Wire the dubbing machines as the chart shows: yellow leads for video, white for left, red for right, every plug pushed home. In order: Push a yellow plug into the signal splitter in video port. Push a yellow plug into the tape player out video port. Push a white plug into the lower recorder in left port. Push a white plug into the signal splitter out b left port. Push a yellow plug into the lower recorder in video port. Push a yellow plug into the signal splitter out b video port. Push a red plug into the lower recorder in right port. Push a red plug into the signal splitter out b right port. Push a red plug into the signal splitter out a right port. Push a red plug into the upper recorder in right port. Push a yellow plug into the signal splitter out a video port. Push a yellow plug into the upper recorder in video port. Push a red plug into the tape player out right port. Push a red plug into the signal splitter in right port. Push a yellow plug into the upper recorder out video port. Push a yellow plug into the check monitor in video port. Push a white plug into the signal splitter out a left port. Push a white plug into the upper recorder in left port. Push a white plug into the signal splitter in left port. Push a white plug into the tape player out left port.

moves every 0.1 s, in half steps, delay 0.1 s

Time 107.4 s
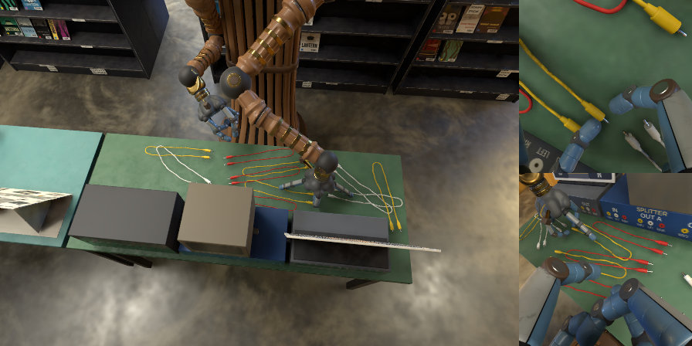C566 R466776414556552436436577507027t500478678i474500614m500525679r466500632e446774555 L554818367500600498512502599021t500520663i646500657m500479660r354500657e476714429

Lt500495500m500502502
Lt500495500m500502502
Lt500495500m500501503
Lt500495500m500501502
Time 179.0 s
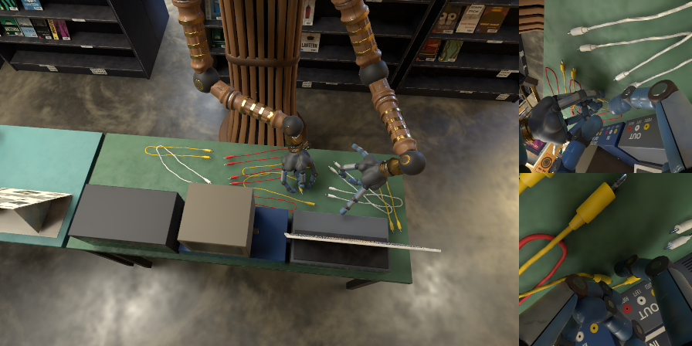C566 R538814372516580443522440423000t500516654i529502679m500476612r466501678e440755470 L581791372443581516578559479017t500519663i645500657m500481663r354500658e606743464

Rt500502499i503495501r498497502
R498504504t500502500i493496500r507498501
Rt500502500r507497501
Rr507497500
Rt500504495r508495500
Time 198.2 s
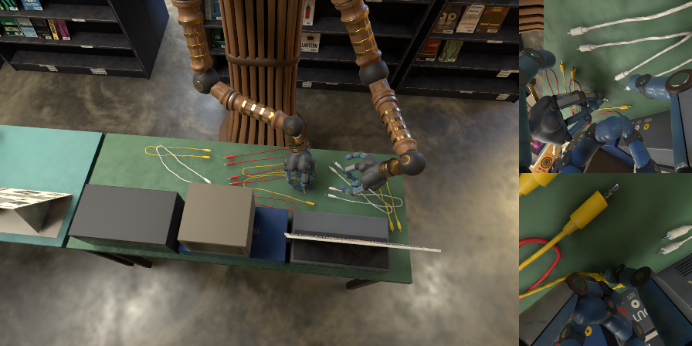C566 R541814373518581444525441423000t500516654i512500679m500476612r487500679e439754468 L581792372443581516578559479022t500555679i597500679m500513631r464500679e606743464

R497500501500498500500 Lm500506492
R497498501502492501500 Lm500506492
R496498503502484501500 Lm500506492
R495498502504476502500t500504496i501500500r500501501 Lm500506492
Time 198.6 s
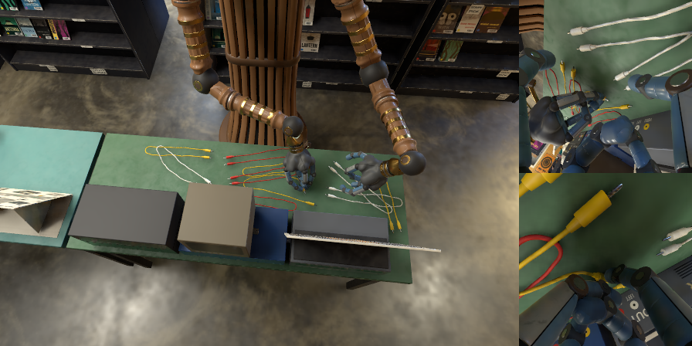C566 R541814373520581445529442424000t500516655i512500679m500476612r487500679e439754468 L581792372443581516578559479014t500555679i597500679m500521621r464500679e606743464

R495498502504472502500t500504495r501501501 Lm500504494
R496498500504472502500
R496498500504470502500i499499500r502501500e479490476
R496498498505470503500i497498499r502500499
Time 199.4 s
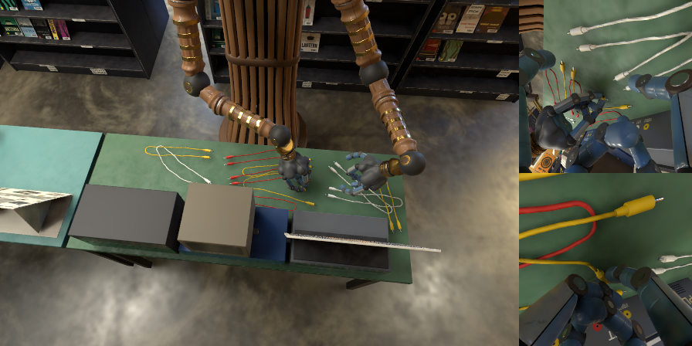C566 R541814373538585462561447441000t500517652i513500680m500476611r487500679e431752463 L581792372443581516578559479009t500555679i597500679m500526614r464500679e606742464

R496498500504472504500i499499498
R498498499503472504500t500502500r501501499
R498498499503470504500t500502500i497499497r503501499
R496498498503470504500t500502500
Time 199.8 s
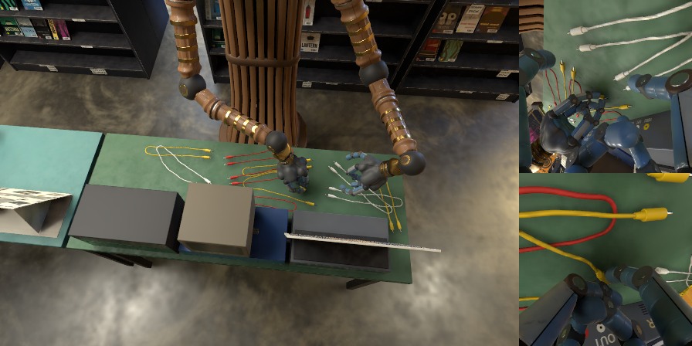C566 R541814373542587473574450455000t500516654i513500679m500476611r487500679e428749456 L581792372443581516578559479009t500555679i597500679m500526614r464500679e606742464

R498498499503470504500t500503498i496498499r504501500
R497498501503470504500
R497498501503470504500
R497498501503474504500e500470455
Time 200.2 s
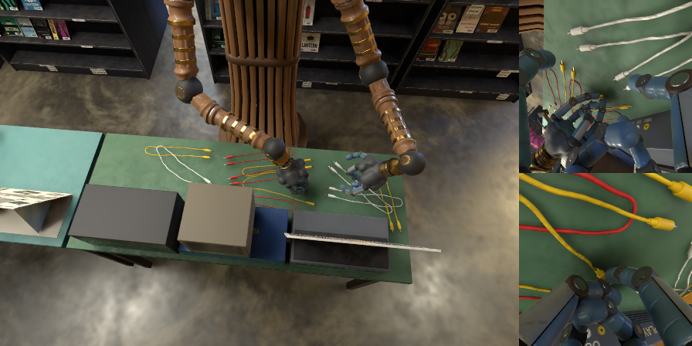C566 R540814373544588484584453473000t500515656i513500679m500476612r488501680e426744448 L581792372443581516578559479009t500555679i597500679m500526614r464500679e606742465

R498500499503476504500t500504494i500499500r499499499
R498500499503480504500r496499500
R499500502501486503500t500503496i499498500r494498500
R498500504500492500500i498497500r496499500
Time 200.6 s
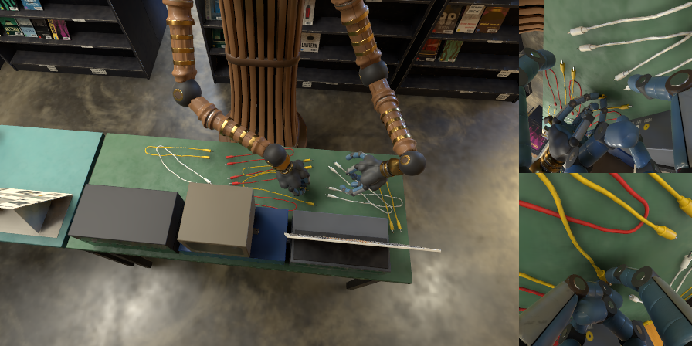C566 R541814373544590493589456486000t500517653i513501679m500476611r486500679e426738440 L581792372443581516578559479009t500555679i597500679m500526614r464500679e606743465

Ri498496500r499499500
Ri499496499r503500500
Rt500502499r506501499
Ri507498501r493500500
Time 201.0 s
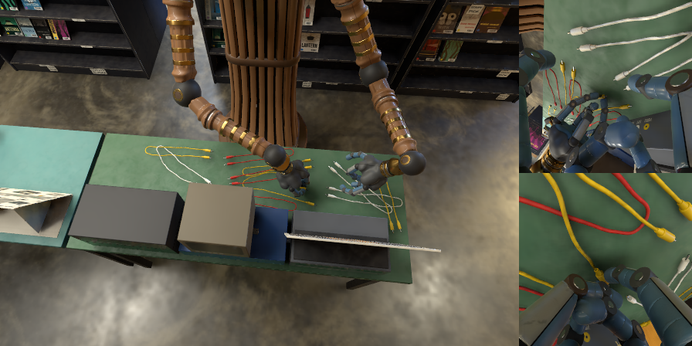C566 R541814373544590494589456488000t500517653i512499679m500476611r485499679e426738440 L581791372443581516578559479009t500555679i597500679m500526614r464500679e606743465

Rt500502500i507500501r493500501
Ri507501501r493499501
Ri507502500r493499500
Rt500504495i507502500r493499500
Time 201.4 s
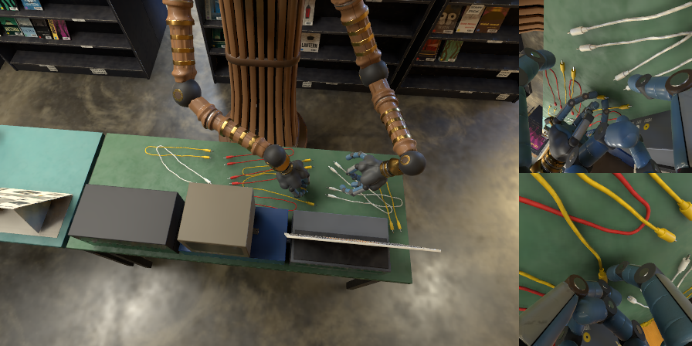C566 R540814373544590494589456488000t500515656i517500679m500476612r481500679e426738440 L581792372443581516578559479009t500555679i597500679m500526614r464500679e606743465

Ri507501500r493498500
Rt500504494i508499501r492498500
Ri505499501r491498501
R499498502r491499502
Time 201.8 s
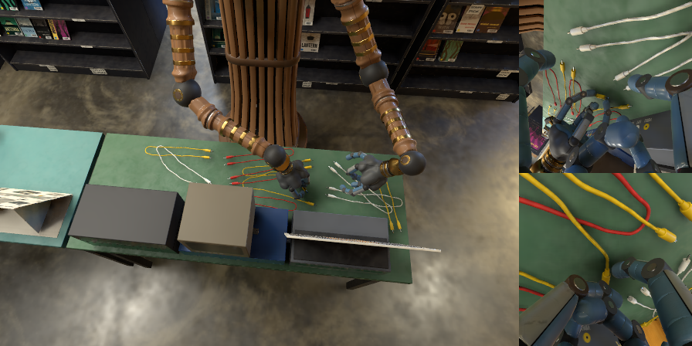C566 R541814373544590494589456488000t500517653i526500679m500476611r473498678e426738440 L581792372443581516578559479009t500555679i597500679m500526614r464500679e606743465

Ri502498501r495500504
Rr503501501
Rt500502498i500499500r507502500
Rt500502499i499500500r508502500
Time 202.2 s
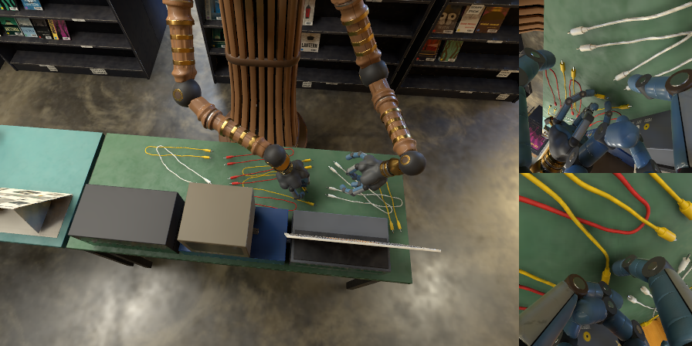C566 R540814373544590494589456488000t500517652i527499680m500476611r471499680e426738440 L581791372443581516578559479009t500555679i597500679m500526614r464500679e606743465

Ri499501500r508501500 Lt500498500
Rt500502500r502500500 Lt500491504
Rr498498499 Lt500488502
Rt500502500r493496500 Lt500486501
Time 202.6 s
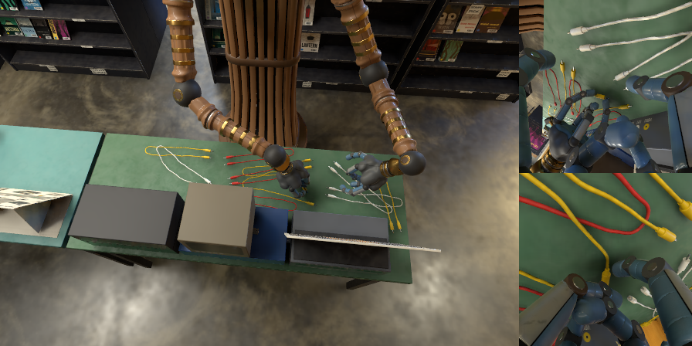C566 R541814373544590494589456488000t500516654i526500679m500476611r478501680e426738440 L581792372443581516578559479004t500549682i597500679m500526614r464500679e606743465

Rt500503498i501500501r493496500 Lt500482498
Rt500504495r492498501 Lt500482497
Ri502499501r492499501 Lt500481495
Rt500504495i503498501r494500502 Lt500480494
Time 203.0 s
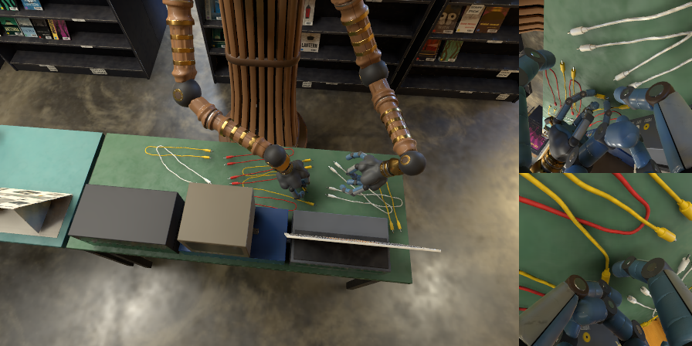C566 R541814373544590494589456488000t500516654i526500680m500476611r472498679e426738440 L581791372443581516578559479000t500527679i597500679m500526614r464500679e606743465

Rt500503496r498501503 Lt500481493
Ri504498501r506502501 Lt500481492
Ri503498500r508503500 Lt500481490
Ri501498500r508502499 Lt500482489
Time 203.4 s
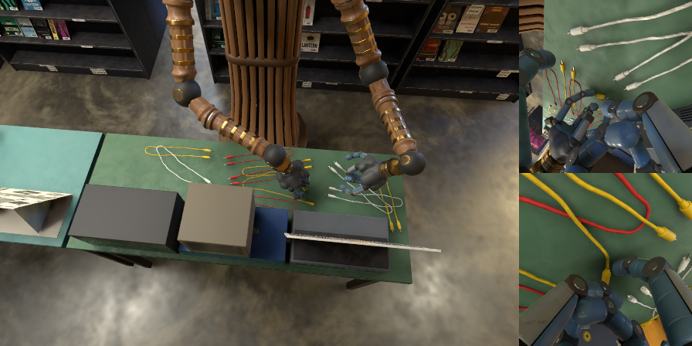C566 R540814373544590494589456488000t500517652i528499680m500476611r473500680e426738440 L581792372443581516578559479000t500502670i597500679m500526614r464500679e606743465

Lt500485490
Rt500502499i498501500r497498500 Lt500490492
R497490501500502500500i498501501r496498500 Lt500493494
R497474501499508502500t500502500i497501501 Lt500495495
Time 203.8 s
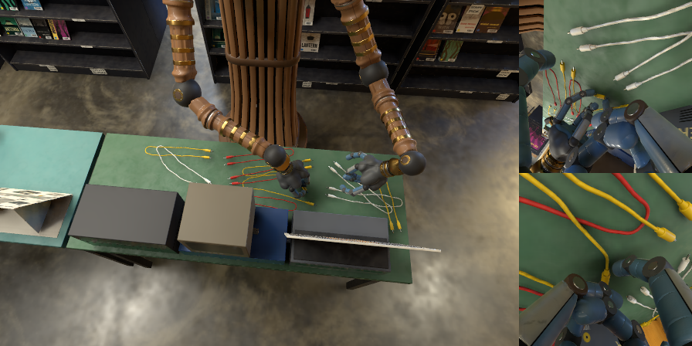C566 R541814373544590494589456488000t500517653i527500679m500476611r477500680e426738440 L581792372443581516578559479000t500487661i597500679m500524614r464500679e606743465

R498468504499516502500t500502500i499500500r498500500
R497474505502524501500t500502500i501500499
R494484508502530501500t500503498r499500499
R490488511501532503500t500504495
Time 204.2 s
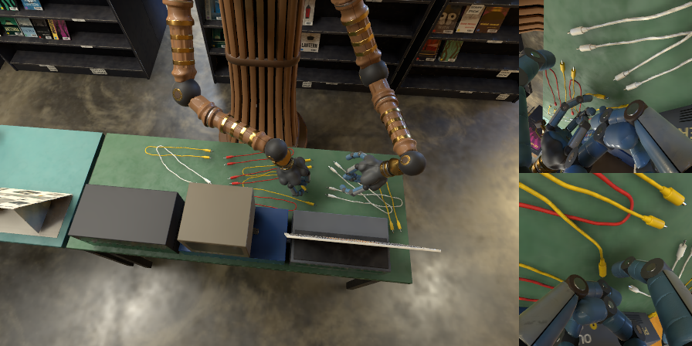C566 R540808373542590488587457475000t500515656i526500679m500476612r474500680e426739441 L581792372443581516578559479000t500486659i597500679m500524613r464500679e606743465

R489492513501532503500i501500500r499500500
R489494513499530502500t500504494
R487496512499524502500
R488498510501518503500e501506507
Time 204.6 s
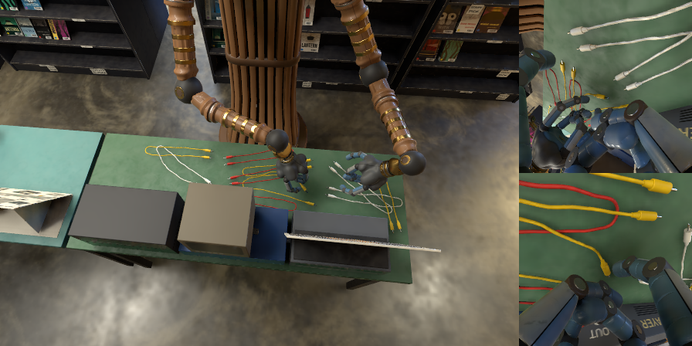C566 R538807375537591480579458455000t500517653i527500679m500476611r473500679e426744448 L581792372443581516578559479000t500486659i597500679m500524613r464500679e606743465

R492500507501512503500
Rt500502498
hold
Rt500502499
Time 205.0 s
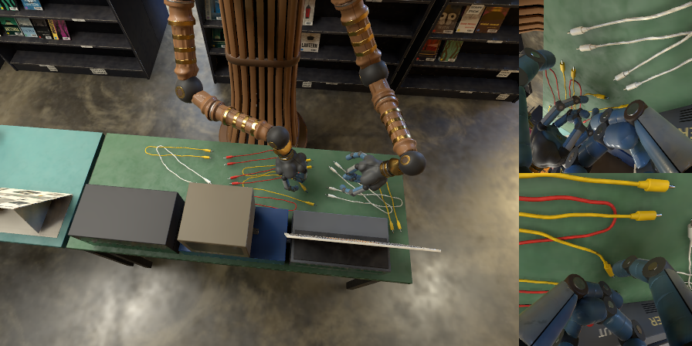C566 R536807376534591478576459449000t500517652i527500679m500476611r473500679e426745450 L581792372443581516578559479000t500486659i597500679m500524613r464500679e606743464

Li504500500
Rt500502500 Li502500501r507500501
Rt500502500 Li502500501
Rt500502500 Li503500501r507500501
Rt500503498 Li504500500r509500499
Rt500504495 Li505500500r510500498
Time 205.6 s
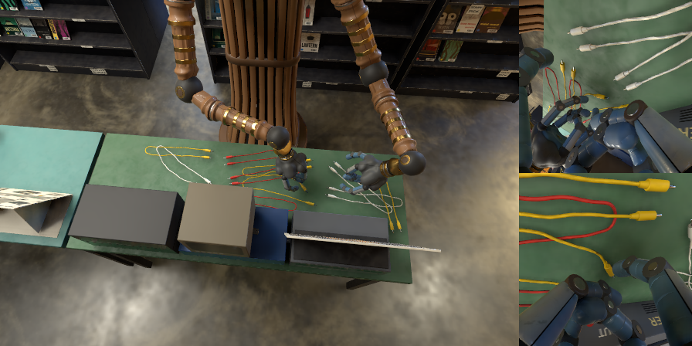C566 R536807376534591478576459450000t500515656i527500679m500476612r473500679e426745450 L581792372443581516578559479000t500486659i601500680m500524613r470500681e606743465

Li504500499
Rt500504494
hold
hold
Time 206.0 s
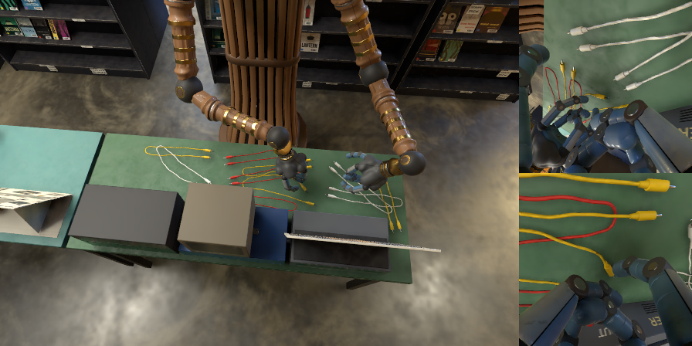C566 R536807376534591478576459450000t500517652i527500679m500476611r473500679e426745450 L581792372443581516578559479000t500486659i606500679m500524613r480500679e606743465

R499498502498504499500 L497498496498490499500e513494506
R501500503498506499500t500502498 L495500488497480501500e515496514
R503500504500508500500t500502499 L494500486497474501500
R501500503500510500500 L493502483497468501500
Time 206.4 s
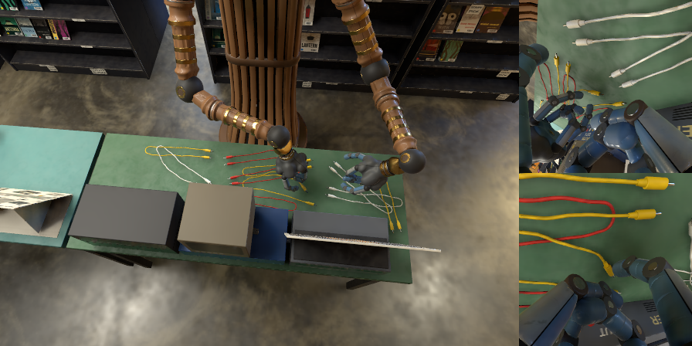C566 R537807376533591476575459447000t500517652i527500679m500476611r473500679e426745451 L580792370442581510580559486000t500486659i607500679m500524613r480500679e608742467

R499502502498510499500t500502499 L492506480496466503500
R502502501498512499500t500502499 L490508479496468503500
R504502502500512500500t500502500 L489510481496468503500
R503504504500512500500t500502500 L491510482497466501500e473518522
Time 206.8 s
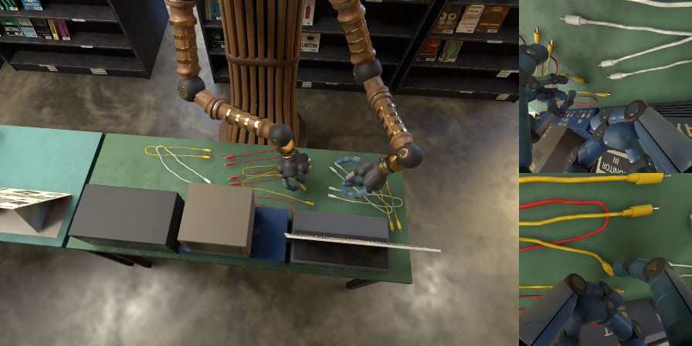C566 R537808375531591473570459441000t500516654i527500679m500475611r473500679e428746452 L579793364440580493580560505000t500486659i607500679m500524613r480500679e603747471

R503504504498514499500t500503498 L490512479497466501500
R503502504498514499500t500504495 L490512479497468501500
R503500504498514499500 L487514480495468502500
R504502502498512499500t500504494 L487514480496466500500
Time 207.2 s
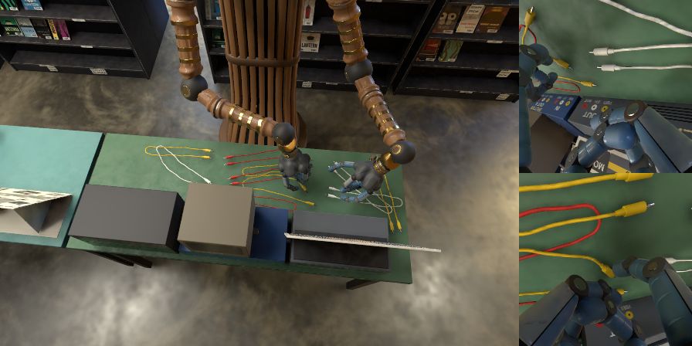C566 R538809375529591470563458435000t500516654i527500679m500476611r473500679e430747454 L577797359443579477575561524000t500486659i607500679m500524613r480500679e596751476

R504502502500512500500 L487516480497466501500e445522515
R501502503500510500500 L487518480497468501500
R501502503498510499500 L480522481496468500500
R503500504498508499500t500502498 L474524485495466497500
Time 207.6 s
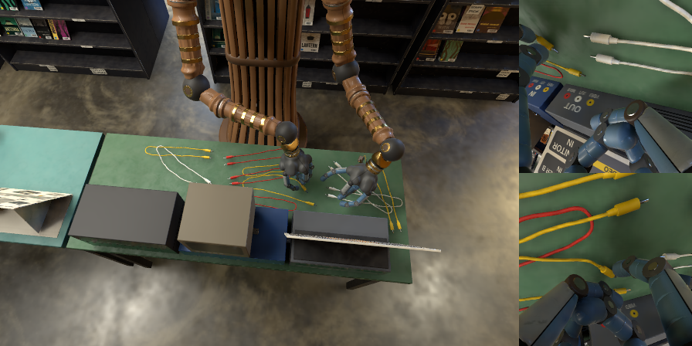C566 R539810375526591467557458430000t500517652i527500679m500476611r473500679e432748454 L575801353449578462567563540000t500486659i607500679m500524613r480500679e584756480

R501500503500508500500t500502499 L468524488496468498500
R499500502500508500500 L467524490496472498500
R501500503498506499500t500502499 L472520493496478498500
R501500503498504499500t500502499 L479516498496484498500
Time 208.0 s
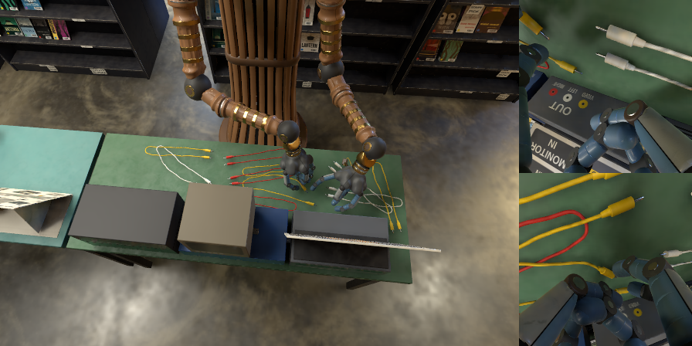C566 R539810375524591466553458426000t500517653i527500679m500476611r473500679e434748455 L569807350460577450556564553000t500486659i607500679m500524613r480500679e570760485

Rt500502500 L488510501498490499500
Rt500502500 L495502502
Rt500503498
Rt500504495
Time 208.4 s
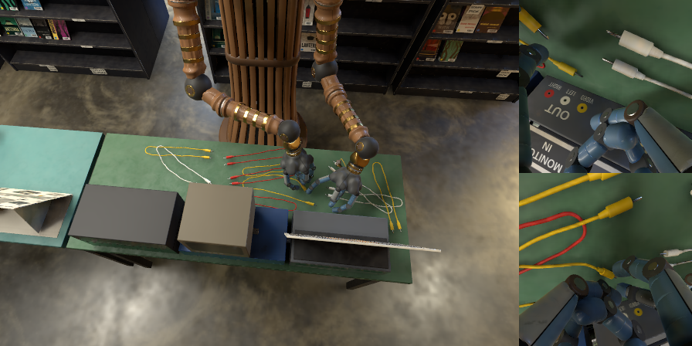C566 R540810375524590465552457426000t500515656i527500679m500476611r473500679e434748456 L567809349463576447553564555000t500486659i607500679m500524613r480500679e564761487

hold
Rt500504495
R499498502t500503496
L496496503
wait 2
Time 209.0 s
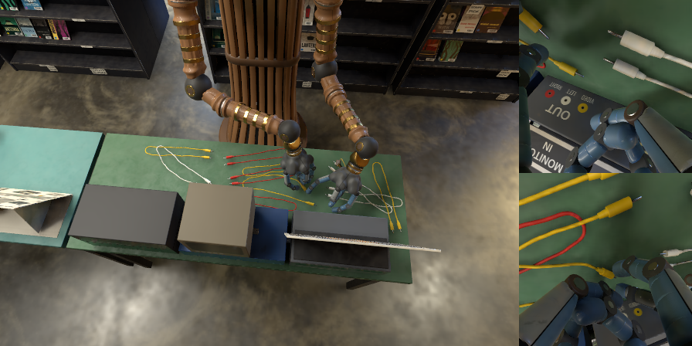C566 R540810375524590465552457426000t500517652i527500679m500476611r473500679e434748455 L567808349463576447553564555000t500486659i607500679m500524613r480500679e563761487

Rt500502498
Rt500502499
L499502502
Rt500502500 L501510503
L501514503
Rt500502500 L498514504
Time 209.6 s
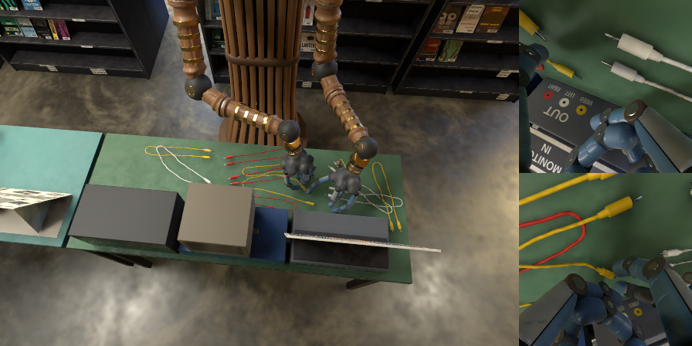C566 R540810375524590465552457426000t500516654i527500679m500476611r473500679e434748455 L567810349463576447553564555000t500486659i607500679m500524613r480500679e563761487

Rt500503498 L498508504
Rt500504495
hold
Rt500504494
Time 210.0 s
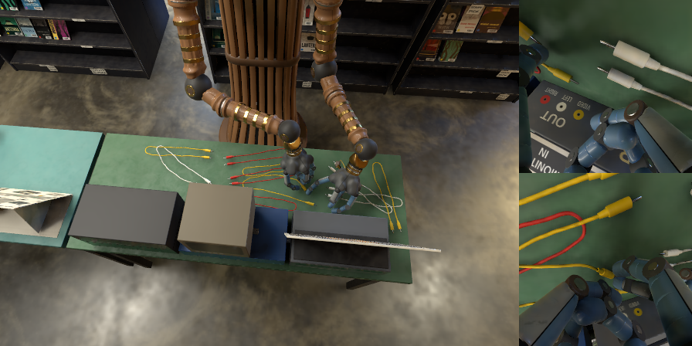C566 R540810375524590465552457426000t500516654i527500679m500476611r473500679e434748455 L567812349463576447553564555000t500486659i607500679m500524613r480500679e563761487

hold
hold
L497498505
Rt500502498 L497500505
Rt500502499 L496502504
